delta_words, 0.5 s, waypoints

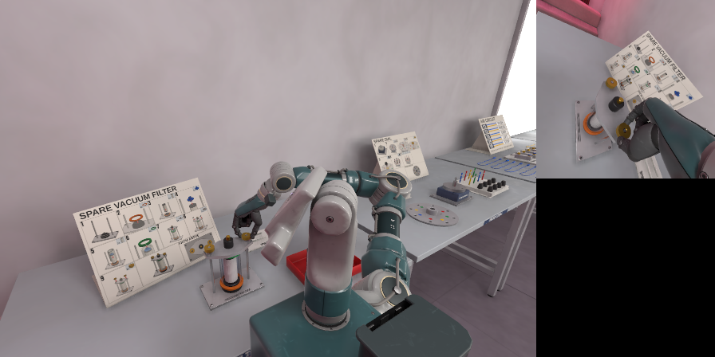R -70 477 727, 0 100 0, -99 0 17, 8, tips 15 34 123, 15 71 124, 7 44 68, -10 40 60, -21 40 55. Base. Camera 657, -1 37 93, 100 2 0

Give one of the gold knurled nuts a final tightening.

R left 2 up 2 near 1 cw 20 close 8t508546470i510448470m500501496r499502496l500501497 B500500501
